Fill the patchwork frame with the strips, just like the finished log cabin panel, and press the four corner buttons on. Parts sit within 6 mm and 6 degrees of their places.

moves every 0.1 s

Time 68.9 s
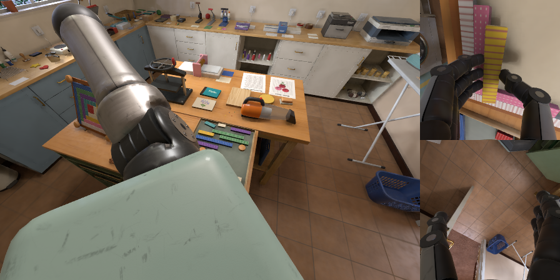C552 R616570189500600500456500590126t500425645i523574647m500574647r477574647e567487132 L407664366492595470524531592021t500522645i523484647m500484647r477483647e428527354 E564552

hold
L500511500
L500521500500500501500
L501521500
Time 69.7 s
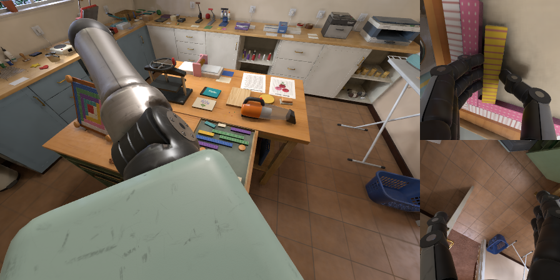C552 R616570189500600500456500590126t500425645i523574647m500574647r477574647e567487132 L407672367491595470524531592020t500522645i523483647m500484647r477483647e429534357 E564552

L505502497t500490497i500506498r500506498
L504502498
Lt500492498i500505498m500506498r500505498
L501502499t500497499i500502499m500502499r500502499
Lt500501500i500499500m500499500r500499500
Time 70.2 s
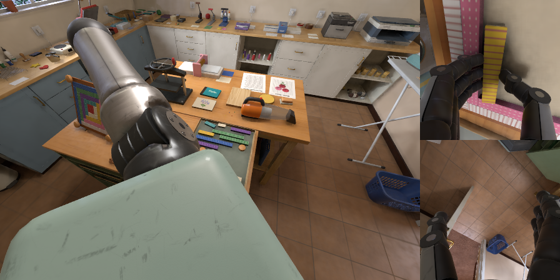C552 R616569189500600500456500590126t500425645i523574647m500574647r477574647e567487132 L408672366491595470523531592021t500522645i523483647m500483647r477483647e429534357 E564552

L501501499
Lt500501500i500499500m500499500r500499500
L501499499t500502500r500499500
L502498499t500504500i500497500m500497500r500497500
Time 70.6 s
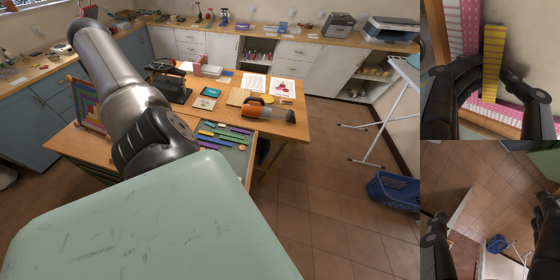C552 R616569189500600500456500590126t500425645i523574647m500574647r477574647e567487132 L408672366491595470524531592023t500523644i523481647m500482647r477481647e429534357 E564552

L501498497t500507500i500494500m500493500r500494500
L499499495500500499500t500505500m500493499
L498500494t500502500m500496499
L499500494t500499500
